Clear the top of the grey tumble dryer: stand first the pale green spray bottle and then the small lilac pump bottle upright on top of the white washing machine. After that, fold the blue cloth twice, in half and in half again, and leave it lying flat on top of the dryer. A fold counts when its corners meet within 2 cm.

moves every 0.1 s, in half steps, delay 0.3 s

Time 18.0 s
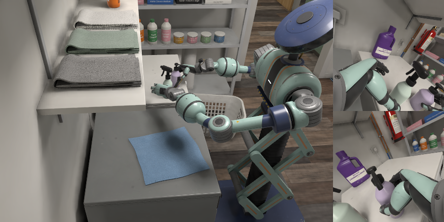C538 R520744642428552453445500583052t515513624i521579626m504581625r487579621e651735654 L501731593519551584598500478090t515506624i521401625m504400626r488400621e564703480

R504500501t500517498i499490499m501494499r501498500 L514496495499498502500t500495500i500504500m500503500r500504500
Rt500499500i500499500m500499500r500499500 L516498489497498500500t500492500i500507500m500506500r500508500
Ri500501500m500501500r500501500 L517500480494496498500t500489500i500510500m500509500r500510500
L519500471491496498500t500489500i500510500m500511500r500511500
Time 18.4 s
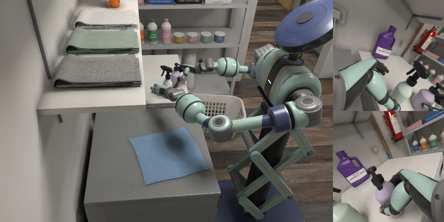C538 R520744642428552453445500583052t515513624i521579626m504581625r487579621e651736654 L501732593518551584598500479088t515505624i521402625m504401626r488401621e564703479

Rt500501500i500501500m500501500r500502500 L522502459490496500500t500489500i500511500m500511500r500511500
Rt499500500i500501500m500501500r500502500 L524504451487494501500t500494500i500510500m500511500r500506500e501492458
R511492506t500496500i500505500m500505500r500505500 L527504443486492499500t500495500i500505500m500505500r500505500
R523484512t500492500i500509500m500508500r500508500 L527502440483492500500t500496500i500503500m500505500r500504500
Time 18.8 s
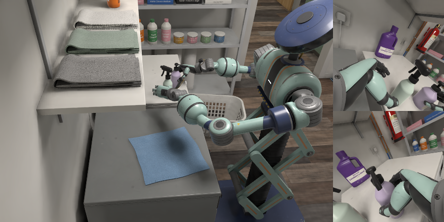C538 R520744642428552453445500583056t516510624i521581626m504582625r487580621e651736654 L503732588517555582598499481066t515493624i521413625m504412626r488413621e564703475

R541470525t500491500i500510500m500510500r500510500 L528506439481494499500t500496500
R555460533t500491500i500510500m500511500r500511500 L529504440484494498500t500494500i500505500
R563458532502498501500t500491500i500510500m500511500r500511500 L531504438484494498500t499500500i500501500e505482456
R565466523503494502500r500508500 L528504439483494500500t499500500
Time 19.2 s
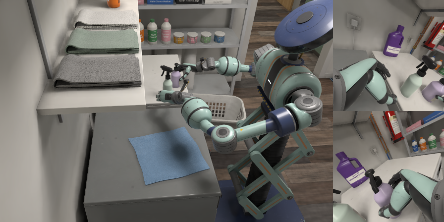C538 R524741645428552453445500584071t515503625i521589626m504590625r487588622e656732655 L507734574512565575599496488050t515486624i521421625m504421626r488420621e566702461

R559488501508490503500m500503500 L525504439481492499500t500501500
R551510478513484502500 L528508439482492497500
R554526458519478504500m500499500 L528506439484494498500
R557534443521474505500 L525506439483494500500e511480461
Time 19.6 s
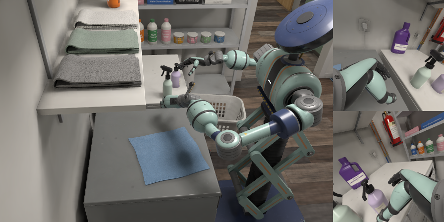C538 R535734650429552452443497582090t515495625i521599626m504600625r487599622e666726657 L512735562508572569600495493048t515485624i521422625m504422626r488421621e567700453

R549536430521470505500 L525504439481494499500
R532530422521468505500 L527504440482492497500
R507524413519468504500e462508522 L527506440484492498500
R482516403516470502500e430524531 L525506439484494498500
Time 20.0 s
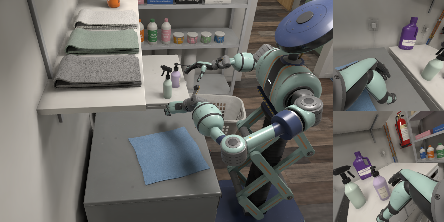C538 R548741637437558448429483568090t515494625i521600626m504600625r487599622e680719653 L517737547505581558600493501048t515484624i521422625m504422626r488421621e571695441

R461508402511472498500e401538534 L525506439482494497500
R448500405508474499500e381540534 L525506439481492499500
R447494406510476497500e367534532 L525506442483492500500
R450494406514478495500e358528527 L525506442484494498500
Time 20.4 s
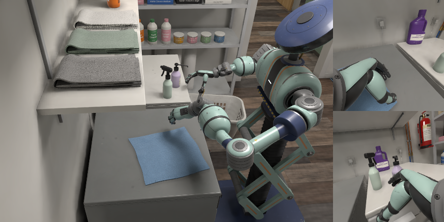C538 R546746619446563444417475550090t515494625i521599626m504600625r487599622e676719655 L522738535504586550599492506048t515484624i521422625m504422626r488421621e574693435

R457492406518478493500e356520521 L524506443484494498500
R464494411519480491500 L523506445484494498500
R470494413522480491500e363524491 L522504447484494498500
R477494413524480491500e366528473 L523504445484492498500
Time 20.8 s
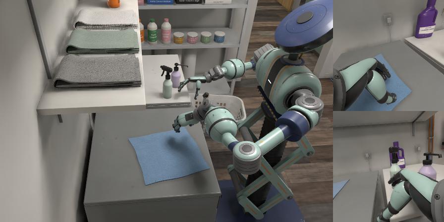C538 R535746599458569441409473533090t515494625i521599626m504600625r487599622e654726661 L527740521502592539599493513048t515484624i521422625m504422626r488421621e578690428

R482492413527480490500e365530460 L526504445484492498500
R485494412530480490500e367530444 L525506442484494498500
R487496413531480488500 L524508441484494498500
R488494412530480490500 L524504441484492498500
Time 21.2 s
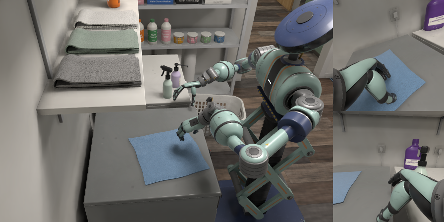C538 R529745577473582450404476512090t515494625i521599626m504600625r487599622e623732658 L532741508501596527598494520048t515484624i521422625m504422626r488421621e583687420

R490494413530480490500 L527506440483492500500
R491494411530480490500 L525506439483492500500e521490478
R491494411530480490500 L524506441484492498500
R491496411530478490500 L523506445484494498500
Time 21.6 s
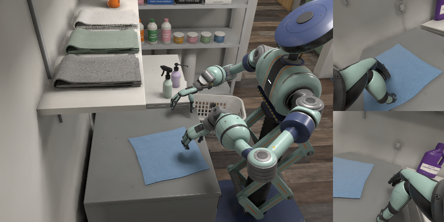C538 R526745561485593465402482495090t515494625i521599626m504600625r487599622e605736647 L536743496501598518597495525048t515484624i521422625m504422626r488421621e587686416

R490496416530480490500 L520504453487494498500
R492496422527482490500 L517504463488496499500
R496496438522486494500 L512502474491496498500
R498496459512490497500 L509500484
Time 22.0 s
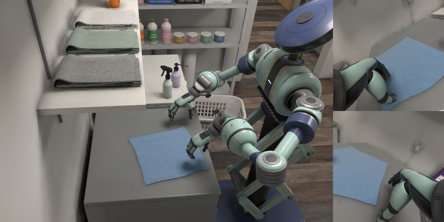C538 R524745541497599489403495475090t515494625i521599626m504600625r487599622e579735622 L541744482501600505595497531048t515484624i521422625m504422626r488421621e594684410

R499498477507494498500 L506498492497500500500
hold
hold
hold
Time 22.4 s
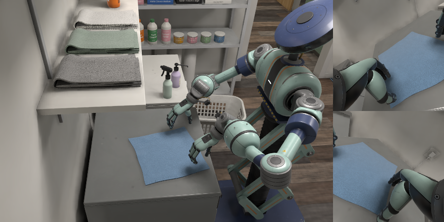C538 R523745532501600500405501467090t515494625i521599626m504600625r487599622e572733612 L542745477502600501594498533048t515484624i521422625m504422626r488421621e596684408

hold
Rt500501500m500499500r500498500 L504500501
R503500500t500505500i500496500m500495500r500495500 L504502501
Rt500508500i500492500m500492500r500492500
R503502500t500510500i500490500m500490500r500490500 L502502501
